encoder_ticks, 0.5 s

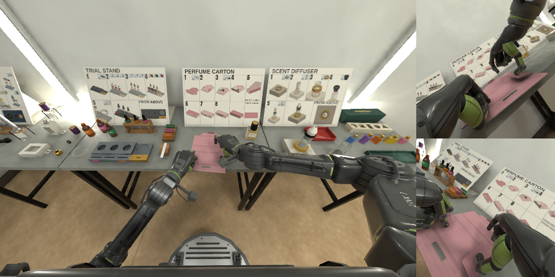R joints 64 44 -92 115 9 -46 83, 494 -50 28, 28 29 -92, 87 33 37, 39, tips 16 10 114, 15 83 115, 6 44 74, -10 41 66, -21 39 60. L joints -4 20 -29 119 -9 -30 27, 457 55 9, 59 -29 -75, -71 26 -66, 0, tips 22 -44 80, 17 -51 125, 6 -43 74, -10 -40 66, -22 -39 60. Torso joints 331. Base. Camera 97 -1 539, 68 0 -74, 0 -100 0
2778,2544,1006,3356,2148,1521,2988,39,16,10,114,15,83,115,6,44,74,-10,41,66,-21,39,60,2007,2272,1717,3403,1948,1710,2361,0,22,-44,80,17,-51,125,6,-43,74,-10,-40,66,-22,-39,60,331,0,0,2048

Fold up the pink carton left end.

2703,2534,1033,3347,2020,1504,3064,39,15,9,114,15,83,115,6,44,74,-10,41,66,-21,39,60,2128,2364,1691,3468,2106,1551,2338,0,22,-45,81,17,-50,125,6,-43,74,-10,-40,66,-22,-39,60,329,0,0,2047
